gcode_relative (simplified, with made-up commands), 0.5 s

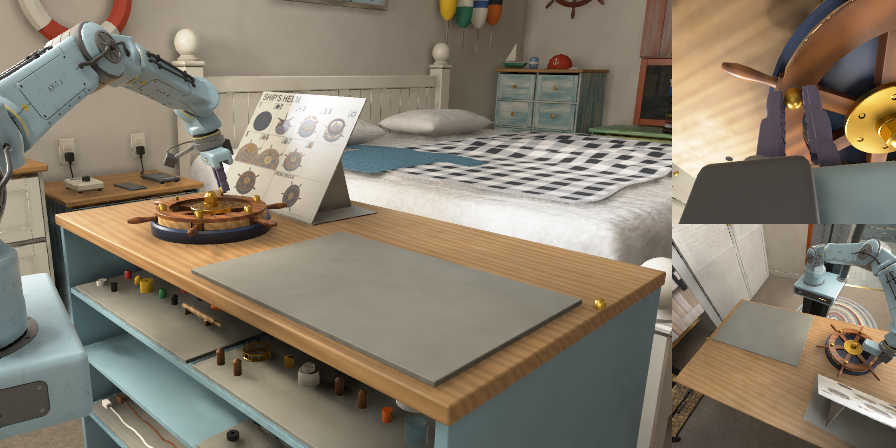R 578 503 73, 26 -3 -97, -8 -100 1, 15. Base. Camera 95 -767 332, 51 82 -25, 85 -53 1

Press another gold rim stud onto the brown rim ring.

G91 G1 X-0.6 Y-0.2 Z-10.0 A0.0 B0.0 C0.0 S0.0
